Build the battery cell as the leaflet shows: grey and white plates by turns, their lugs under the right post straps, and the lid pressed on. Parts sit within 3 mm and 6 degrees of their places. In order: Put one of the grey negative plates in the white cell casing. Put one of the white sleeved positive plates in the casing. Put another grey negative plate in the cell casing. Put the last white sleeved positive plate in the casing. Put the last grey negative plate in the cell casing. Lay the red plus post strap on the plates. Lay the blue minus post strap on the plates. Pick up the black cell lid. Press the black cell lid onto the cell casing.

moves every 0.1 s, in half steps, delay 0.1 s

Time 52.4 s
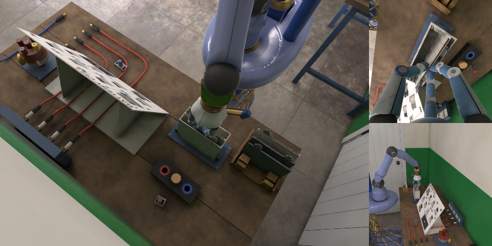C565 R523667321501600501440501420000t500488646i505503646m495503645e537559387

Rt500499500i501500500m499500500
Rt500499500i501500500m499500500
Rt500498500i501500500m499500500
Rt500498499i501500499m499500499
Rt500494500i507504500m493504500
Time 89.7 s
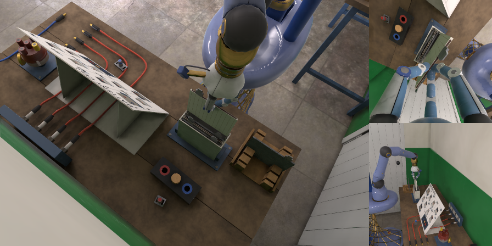C565 R528640327497600499557502582000t500490646i504505646m494505645e531556406

R500510500
R500508500
R500508500
R500508500
R500508500
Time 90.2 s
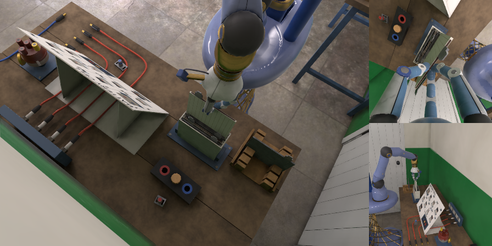C565 R528644327497600499557502582000t500490646i504505646m494505645e530556405

R500508500
R500508500
R498510500
R498510500
R500508500
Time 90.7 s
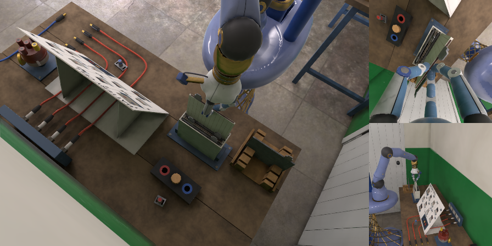C565 R528647327497600499557502582000t500490646i504505646m494505645e529557404

R500508500498500500500
R500510500
R500510500
R500510500
R500508502
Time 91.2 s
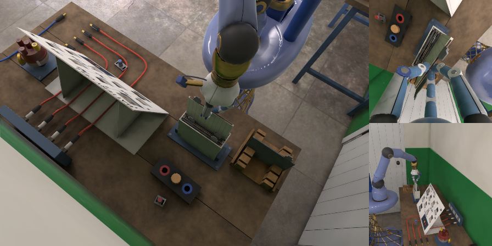C565 R528650326497600499557503582000t500490646i504505646m494505645e528558403

R500508502
R500510500
R500510500
R500510500
R500510500
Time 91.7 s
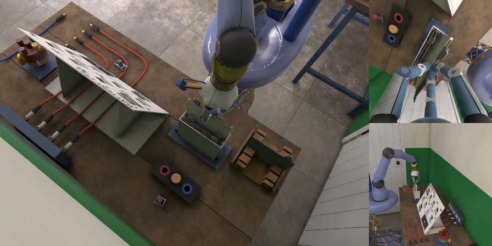C565 R528653327497600499557503582000t500490646i504505646m494505645e527558402

R500510500
R500508500
R500508500
R500508500
R500508500
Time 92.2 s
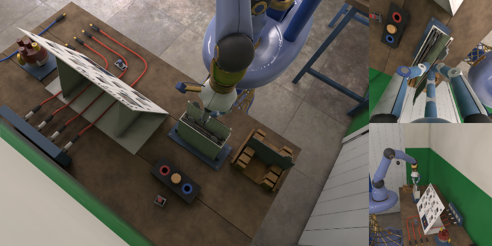C565 R528656327497600499557503582000t500490646i504505646m494505645e526559401

R500508500
R500510502
R500510502
R500508500
R500508500
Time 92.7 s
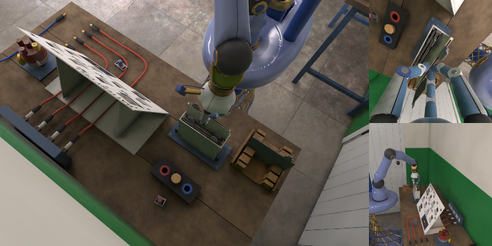C565 R528659327497600499557503582000t500490646i504505646m494505645e525560400

R500508500
R500510500
R500510500
R500508500
R500508502
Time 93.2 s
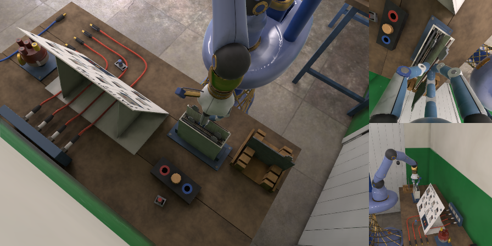C565 R528662327497600499557503582000t500490646i504505646m494505645e523561399

R500510502
R500510500
R500510500
R500510500
R502508500
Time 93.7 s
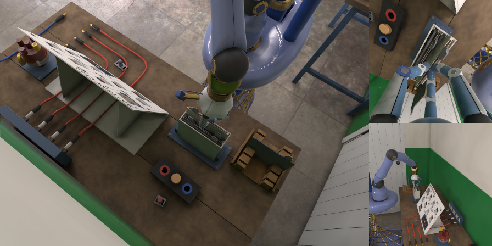C565 R528665327497600499557503582000t500490646i504505646m494505645e522562398

hold
hold
R498498500
hold
hold
